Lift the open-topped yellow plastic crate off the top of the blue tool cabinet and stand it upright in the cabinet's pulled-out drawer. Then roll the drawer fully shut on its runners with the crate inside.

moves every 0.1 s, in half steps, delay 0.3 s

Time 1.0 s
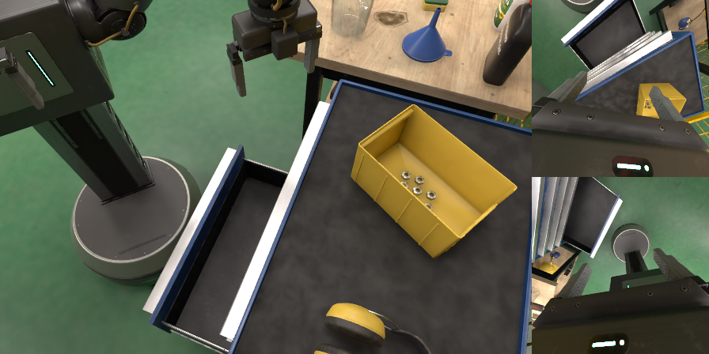C561 R404610335500600500408500460110e335551356 L502625364500600500591500540110e475561420

hold
R500494500 L500494500
R500480500e500482500 L500480500e500482500
R500462500e500464500 L498462501e500464500
R498448501e499452502 L498448501e498450499
R498446501e502452506 L498444501e493448496
R498450501e501454504 L500448500e495452497
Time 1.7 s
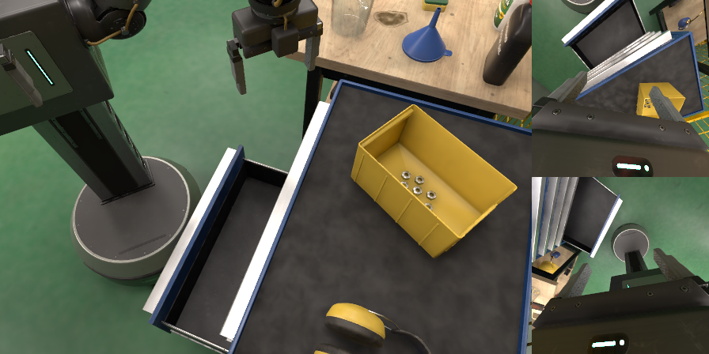C561 R404606334500600500408500460110e335548356 L502621363500600500591500540110e475557420

R500458500e499456498 L500458500e502456501
R500474500e497462488 L500476500e510468506
hold
hold
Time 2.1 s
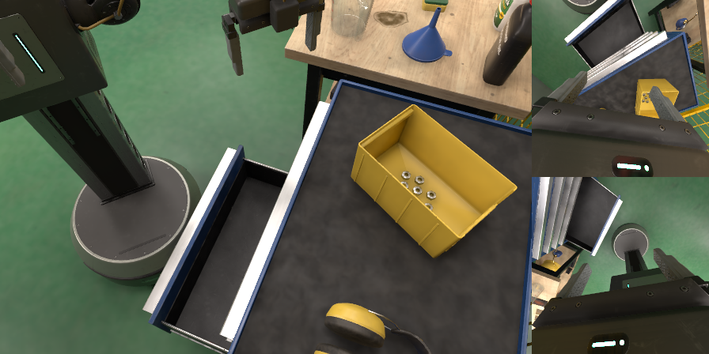C561 R404596335500600500408500460110e335538357 L502611364500600500591500540110e474548420

hold
hold
hold
L519512501500514500497
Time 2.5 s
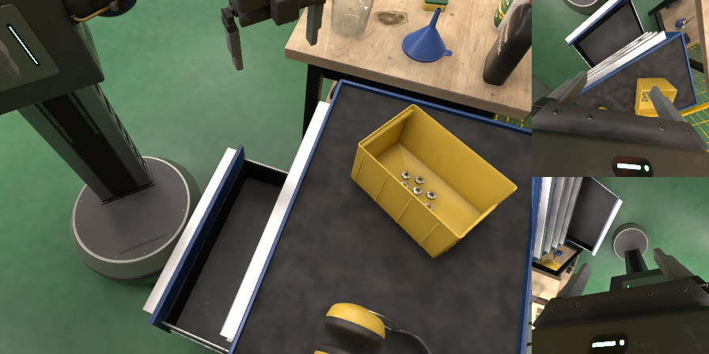C561 R404595335500600500408500460110e335536355 L502610364500600500591500540110e475546421

L541528499500530500491e510508489
L566546499500548500500
L578554498500558500495
L582558499500562500500
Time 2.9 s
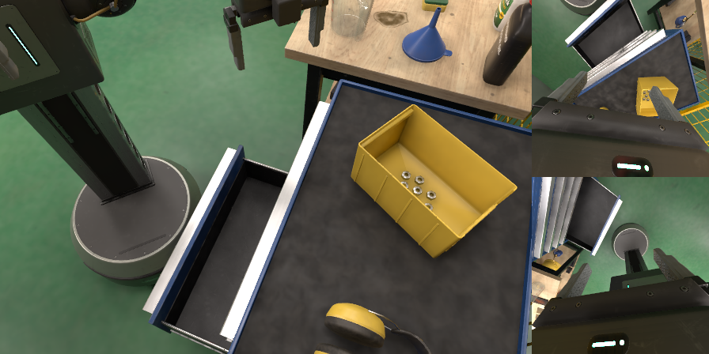C561 R403595335500600500408500460110e335536356 L505612364500600500595500532101e476547420

L584558498499562498495
L584558498499562498500
L584558498499564498494
L584558498499564498500e537546461
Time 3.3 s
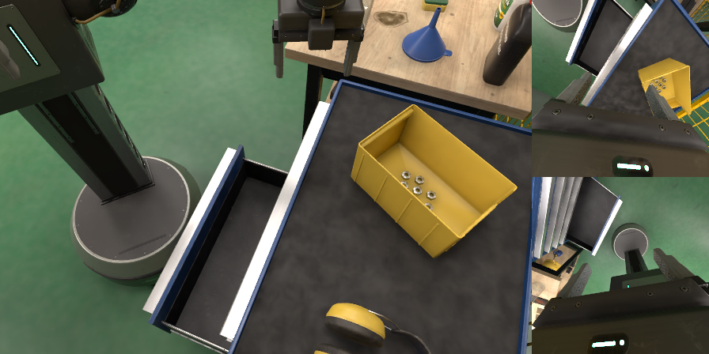C561 R404595335500600500408500460110e335536356 L521623363499600500600501492091e481551414

L584558498499564498495e539554461
L585560500499562498500
L582558499500560500497
L570548500499552498500
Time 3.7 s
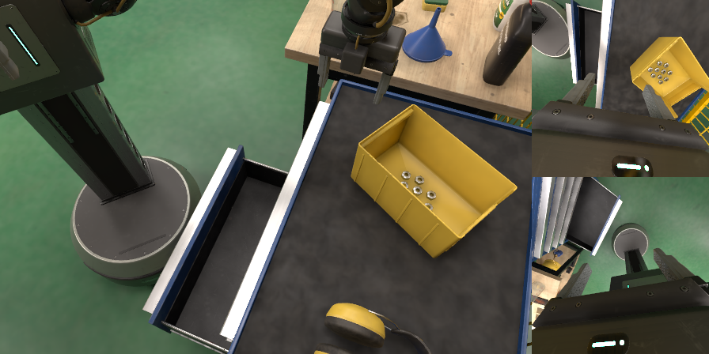C561 R404595335500600500408500460110e335536356 L537634363500600500587501451080e487560406

L553536498499542498500
L531520500498524499500
L513508501
hold
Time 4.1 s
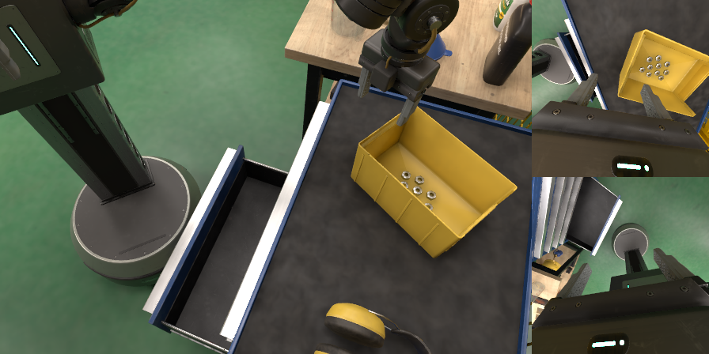C561 R404595334500600500408500460110e335536356 L551644363500600501564501423077e492569397

hold
hold
hold
hold
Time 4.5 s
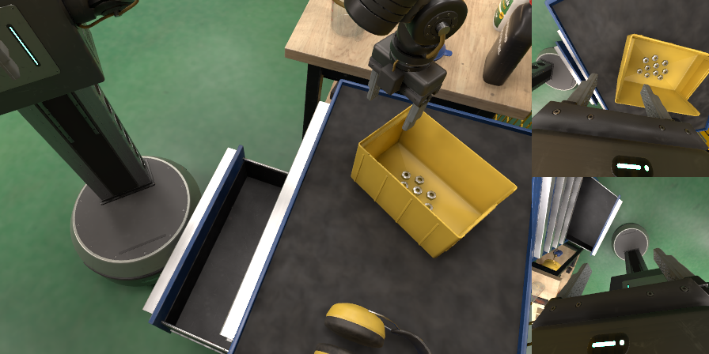C561 R404595335500600500408500460110e335536356 L553645363500600500561500421077e493571397

L499500498
hold
L499498498
hold
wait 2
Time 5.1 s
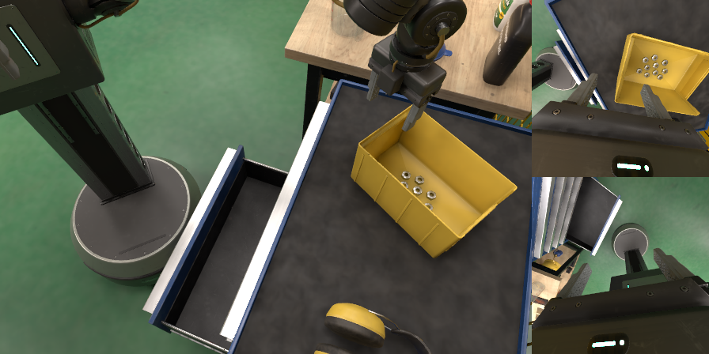C561 R404595335500600500408500460110e335536356 L553645363500600500561500421077e493571397

L500526500500500500493
L501554498500500500482
L501578498
L503586497500500500488
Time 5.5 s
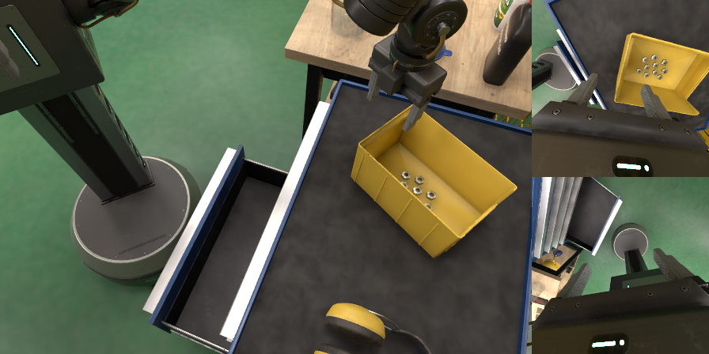C561 R404595335500600500408500460110e335536356 L553647362500600500561500421076e493571397

L502578499
L500562500
L498534501
L498512501
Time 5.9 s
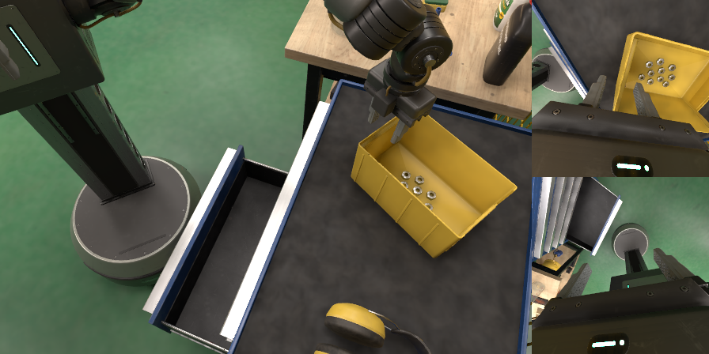C561 R404595335500600500408500460110e335536356 L554662362500600500561500421049e498578399

hold
L500498500500500500460
L500500500500500500460
L500500500500500500460
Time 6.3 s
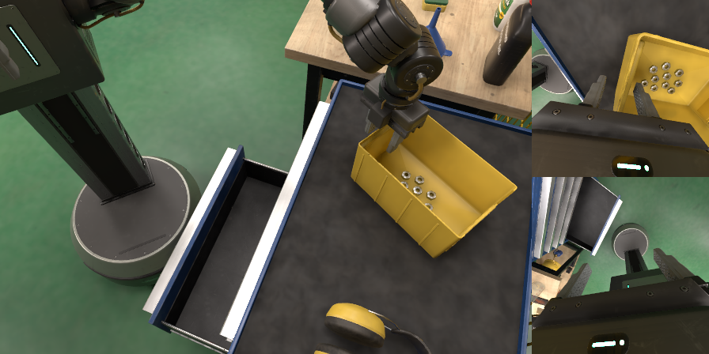C561 R404595335500600500408500460110e335536356 L553667362500600500561500421049e499580399

L500500500500500500460
hold
hold
hold
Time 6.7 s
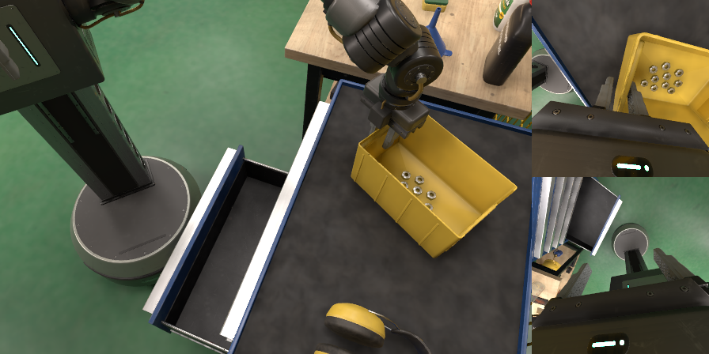C561 R404595335500600500408500460110e335536356 L554667362500600500561500421011e499580399

hold
hold
hold
hold
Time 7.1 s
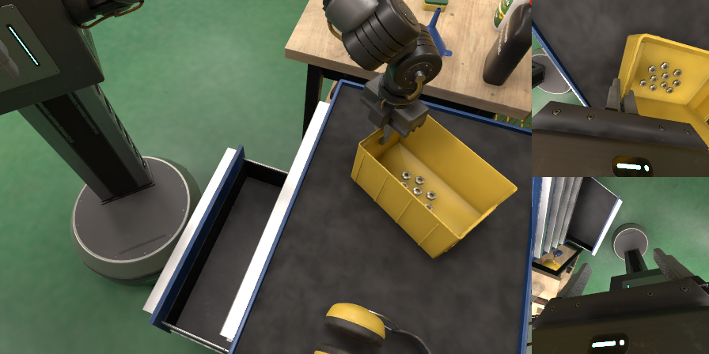C561 R404595335500600500408500460110e335536356 L554667362501600498561498421003e500580400

L496500501
hold
L497500503
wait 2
L496486501
L495470503
L488450503500500500500
L485440504
